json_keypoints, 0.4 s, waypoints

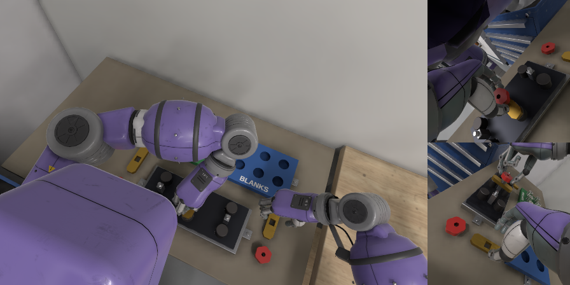R 480 -211 61, -1 0 -100, 0 100 0, 45, tips 15 17 124, 24 76 126, 6 77 125, -10 40 66. L 424 1 101, 0 0 -100, 93 -37 0, 34, tips 17 -22 124, 24 -70 125, 5 -71 126, -10 -43 56. Camera 262 -84 709, 46 15 -87, 42 -91 7
{"right": {"points": [481.0, -210.9, 180.7, 480.5, -243.1, 60.7, 480.2, -178.2, 60.8], "thumb": [15.2, 16.8, 124.2], "index": [23.8, 76.5, 125.5], "middle": [6.4, 76.9, 125.2], "ring": [-9.9, 40.3, 65.6]}, "left": {"points": [424.0, 1.3, 221.5, 448.5, -8.4, 101.3, 398.6, 11.2, 101.6], "thumb": [16.8, -21.5, 124.2], "index": [24.3, -69.7, 125.0], "middle": [5.4, -70.6, 125.5], "ring": [-9.9, -43.2, 55.7]}}

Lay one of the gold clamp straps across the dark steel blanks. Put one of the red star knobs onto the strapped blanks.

{"right": {"points": [481.2, -210.6, 181.3, 480.8, -242.8, 61.2, 480.5, -177.8, 61.4], "thumb": [15.4, 16.9, 124.2], "middle": [6.4, 77.0, 125.2], "ring": [-9.9, 39.7, 65.6]}, "left": {"points": [423.2, 0.4, 219.4, 451.0, -11.8, 99.4, 394.8, 11.8, 99.5], "thumb": [15.7, -17.3, 124.3], "index": [24.5, -74.6, 125.1], "middle": [4.7, -75.7, 125.6], "ring": [-9.9, -43.3, 55.7]}}
